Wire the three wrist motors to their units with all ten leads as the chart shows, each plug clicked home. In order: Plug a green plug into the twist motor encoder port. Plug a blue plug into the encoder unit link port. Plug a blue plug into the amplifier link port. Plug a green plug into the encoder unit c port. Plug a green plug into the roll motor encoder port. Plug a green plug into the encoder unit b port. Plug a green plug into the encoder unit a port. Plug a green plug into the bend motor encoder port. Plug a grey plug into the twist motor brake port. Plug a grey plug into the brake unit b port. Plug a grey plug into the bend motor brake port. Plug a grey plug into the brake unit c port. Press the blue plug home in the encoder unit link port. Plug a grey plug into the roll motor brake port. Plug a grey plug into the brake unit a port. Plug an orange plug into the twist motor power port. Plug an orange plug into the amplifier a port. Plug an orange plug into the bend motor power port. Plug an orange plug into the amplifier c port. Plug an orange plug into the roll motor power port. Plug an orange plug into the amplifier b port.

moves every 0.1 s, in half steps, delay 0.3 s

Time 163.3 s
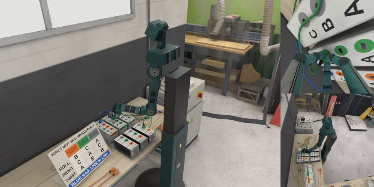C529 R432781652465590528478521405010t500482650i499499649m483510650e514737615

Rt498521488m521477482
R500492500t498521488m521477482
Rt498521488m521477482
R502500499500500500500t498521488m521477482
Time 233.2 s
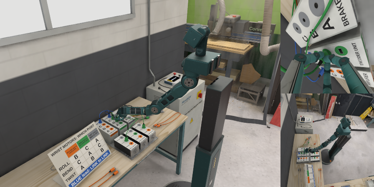C529 R442780644457585531477523405010t500481651i498499647m484510651e522716589

R503516501t498522488i499498499m523476481
Rt498522488i499498499m523476481
R501516502t498522488i499498499m523476481
Rt498522488i499498499m523476481
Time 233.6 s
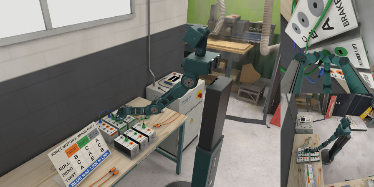C529 R442781644457585531477523405010t500481651i498499647m484510651e522715589

Rt498522488i499498499m523476481
Rt498522488i499498499m523476481
Rt498522489i499498500m523476481
Rt498522488i499498500m523476481
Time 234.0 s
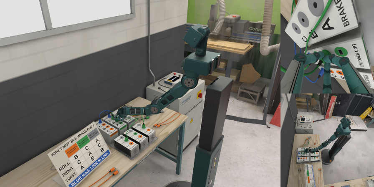C529 R442781644457585531477523405010t500481651i498499647m483510651e521715589

R503512501t498522488i499498499m523476481
R503510501t498522488i499498499m523476481
R501508502t498522488i499498499m523476481
R503506501499500498500t498522488i499497499m523476481
R503504501t498522488i499497499m523476481
R503502501t498522488i499497499m523476481
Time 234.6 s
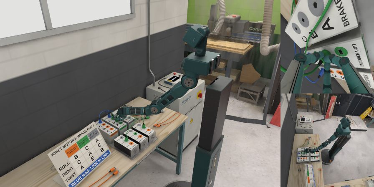C529 R442781644457585531477523405010t500481651i498499647m483510651e522715589

Rt498522489i499497499m523476481
R503500501t498522488i499497498m523476481
R503498501t498522488i499497498m523476481
Rt498522488i499497499m523476481
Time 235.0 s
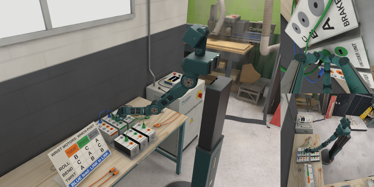C529 R442781644457585531477523405010t500481651i498499647m483510651e522716589

R503496501t498522488i499498499m523476481
Rt498522488i499498499m523476481
Rt498522488i499498499m523476481
Rt498522488i499498499m523476481
Rt498522488i499498499m523476481
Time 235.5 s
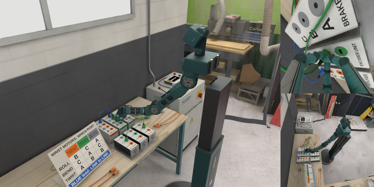C529 R442781644458585530477523405010t500481651i498499647m483510651e522716589

Rt498522488i499498499m523476481
Rt498522488i499498499m523476481
Rt498522488i499498499m523476481
Rt498522488i499498499m523476481
Rt499519490i499498499m521479484
R501496502496500495500t499508497i500499500m509491495
R501494502491500489500t500499500m500500501
R499494503489500485500t500499500i501501500m499500500
R499494503489500483500t500501499i500500499m501499499
R499496503491500489500t500501499i501501500m501499499
Rt500499499i503502500m499500499
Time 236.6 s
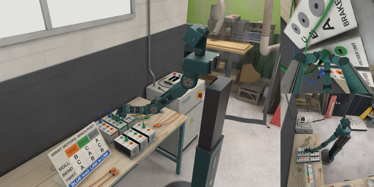C529 R442780644461588528478520405012t500480652i498499647m482510652e520714590

Rt500493500i511506503m496503499
Rt500491501i518510504m495503499
Rt500494501i519511504m495503500
Rt500499501i514508503m499501501
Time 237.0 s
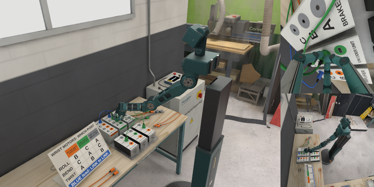C529 R442780644468592522480517403013t500479651i499499647m481511652e516709593

R499494498t500503501m502499501
R501486497t500504500i504502501
R501482497t500503500
R504482498t500499500i503502501m499501500
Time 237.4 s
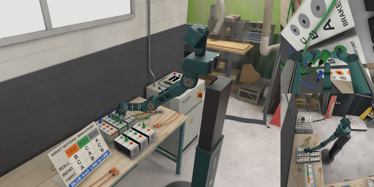C529 R442780644468592522480517403034t500471652i517510651m476514652e516709593

R505476496t500497500i503502500m498501500
R510468492
R513462490i502501500
R513460490
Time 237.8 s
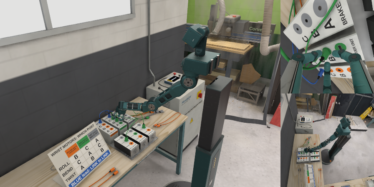C529 R442776644468592523480517403033t500475652i521512652m478513653e518711592

R513458490
R513460490
R514460492
R514462492
